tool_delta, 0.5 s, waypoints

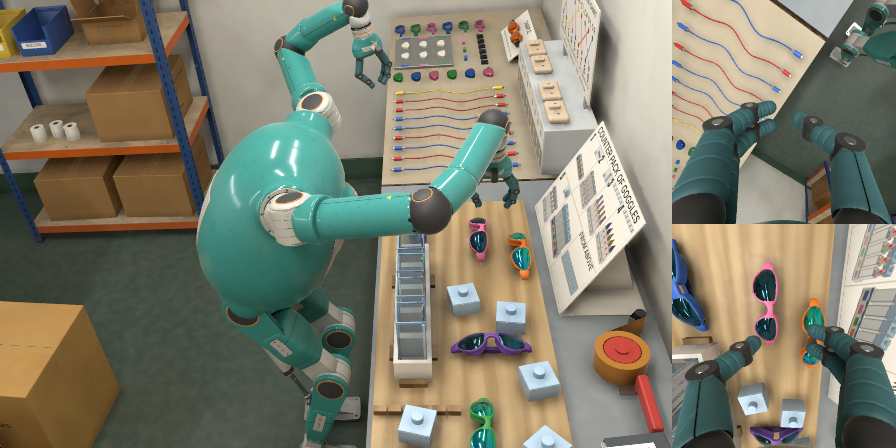R 274 1062 1439, 4 99 13, 100 -4 -6, 50, tips 0 -34 146, 12 33 147, -12 33 147. L 18 952 1925, 18 98 -1, -90 16 -41, 16, tips 0 17 145, 12 -16 146, -12 -16 147. Base. Camera 1220, -6 60 79, 99 11 0

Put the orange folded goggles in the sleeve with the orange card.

R529569594503455499501t500500500i500500500m500500500 L500500500500500500499t500500500i500501500m500500500 B500500500
